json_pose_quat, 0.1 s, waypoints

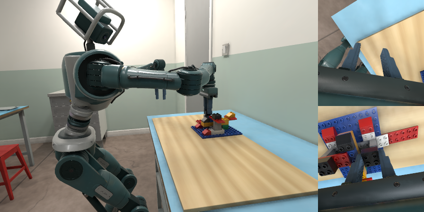R 548 -164 106, 0 1 -100, 20 98 1, 31. L 418 159 142, 0 0 -100, 61 -79 0, 42. Base. Camera 20 -905 325, 33 92 -21, 94 -35 -5
{"right": {"position": [0.548, -0.164, 0.106], "rotation": [0.001, 0.100, 0.995, 0.003], "gripper": 0.031}, "left": {"position": [0.418, 0.159, 0.142], "rotation": [0.001, -0.946, -0.324, 0.000], "gripper": 0.042}, "base": [0.000, 0.000, 0.000]}

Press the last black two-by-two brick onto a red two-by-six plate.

{"right": {"position": [0.548, -0.164, 0.107], "rotation": [0.001, 0.101, 0.995, 0.001], "gripper": 0.039}, "left": {"position": [0.419, 0.159, 0.143]}, "base": [0.000, 0.001, 0.000]}
